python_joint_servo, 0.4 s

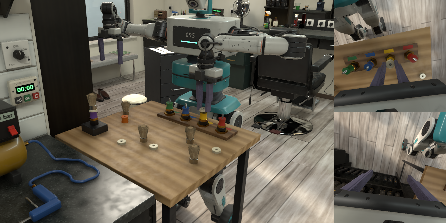R joints 115 100 -85 129 -74 115 -148, 256 -422 180, 0 0 -100, 0 100 0, 128. L joints 99 56 -94 126 96 -90 64, 358 211 92, 0 0 -100, 12 99 0, 31. Torso joints 355. Base. Camera 1379 803 542, -74 -56 -37, -61 80 0
right.servo_j([2.007, 1.745, -1.490, 2.251, -1.291, 2.010, -2.575])
right.gripper.move(0.128)
left.servo_j([1.733, 0.975, -1.638, 2.206, 1.681, -1.571, 1.109])
left.gripper.move(0.031)
torso.move(0.355)
base.move(0.000, 0.000, 0.000)

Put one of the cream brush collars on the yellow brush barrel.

left.servo_j([1.717, 0.980, -1.647, 2.211, 1.661, -1.559, 1.109])
left.gripper.move(0.054)
